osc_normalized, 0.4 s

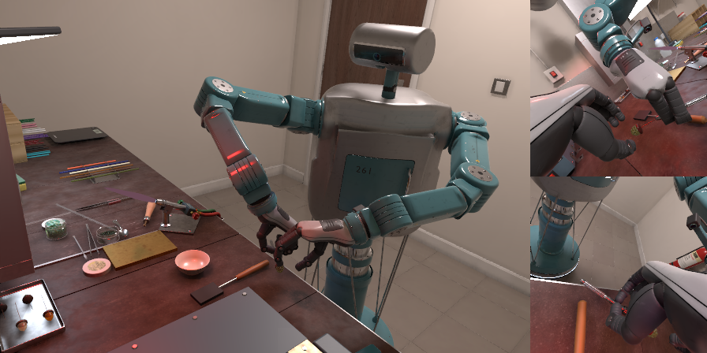R 483 -275 55, 3 -13 -99, -18 97 -14, 0, tips 19 37 106, 19 53 107, 7 44 63. L 557 -242 98, 2 -48 -88, -26 85 -46, 35, tips 15 -22 124, 21 -72 125, 4 -72 126. Camera 1238 -266 569, -92 -6 -39, -9 99 7

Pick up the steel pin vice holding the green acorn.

[0.000, -0.001, 0.000, 0.000, 0.000, 0.000, 0.99, 0.000, 0.000, 0.000, 0.000, 0.000, 0.000, 0.000, 0.000, 0.000, -0.006, -0.020, -0.022, 0.000, 0.000, 0.000, 0.26, 0.000, 0.000, 0.000, 0.000, 0.000, 0.000, 0.000, 0.000, 0.000]
